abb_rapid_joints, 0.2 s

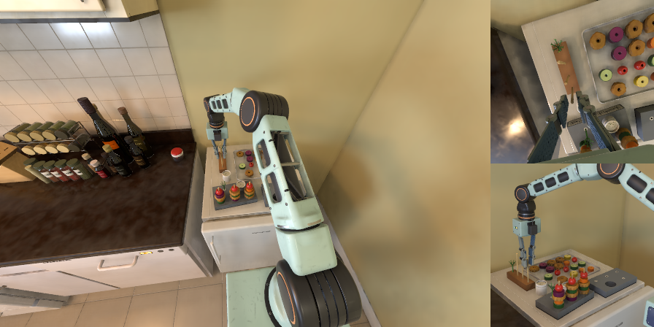R joints -5 57 22 61 -20 65 26, 652 179 129, 1 1 -100, 0 -100 -1, 21. Torso joints 430. Base. Camera 0 126 718, 69 -8 -72, -12 -99 0
MoveAbsJ [-5.3,57.1,21.7,60.6,-19.7,65.2,26.0], vmax, fine, tool0;
g_MoveTo 21.5;
Set_torso [430.0];
Set_base [0.0,0.0,0.0];

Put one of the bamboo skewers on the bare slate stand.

MoveAbsJ [-5.4,57.0,21.5,60.6,-19.6,65.2,26.4], vmax, fine, tool0;
g_MoveTo 0.0;
Set_base [-0.2,-0.3,0.0];
